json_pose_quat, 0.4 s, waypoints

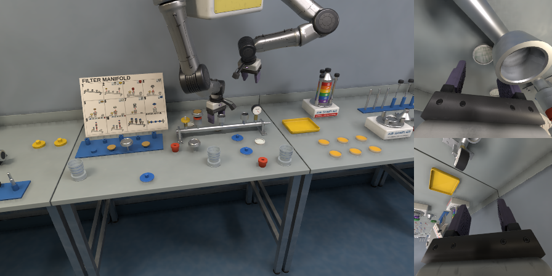R -10 -209 280, 9 -41 -91, 98 21 0, 53. L 106 -86 62, 0 0 -100, 3 100 0, 62. Base. Camera -786 846 732, 61 -59 -52, -70 -71 -1
{"right": {"position": [-0.010, -0.209, 0.280], "rotation": [0.168, 0.614, 0.759, -0.136], "gripper": 0.053}, "left": {"position": [0.106, -0.086, 0.062], "rotation": [0.002, 0.017, 1.000, 0.001], "gripper": 0.062}, "base": [0.000, 0.000, 0.000]}

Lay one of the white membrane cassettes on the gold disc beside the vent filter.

{"left": {"position": [0.105, -0.086, 0.015]}}
